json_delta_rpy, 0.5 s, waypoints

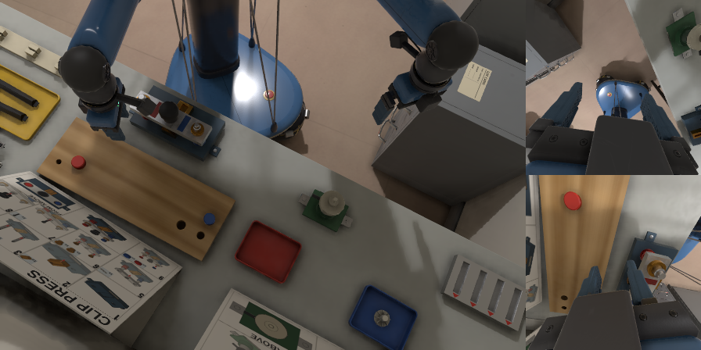R 360 -364 130, 0 1 -100, -91 41 1, 43. L 553 186 203, 0 0 -100, 0 -100 0, 94. Base. Camera 812 -277 1011, -26 17 -95, 36 93 7

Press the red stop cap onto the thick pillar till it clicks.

{"right": {"position": {"x": 4.9, "y": -114.8, "z": -64.4}, "rotation": {"roll": -0.7, "pitch": -0.2, "yaw": 0.0}}, "base": {"forward": 0.1, "left": 0.0, "turn_left": 0.0}}
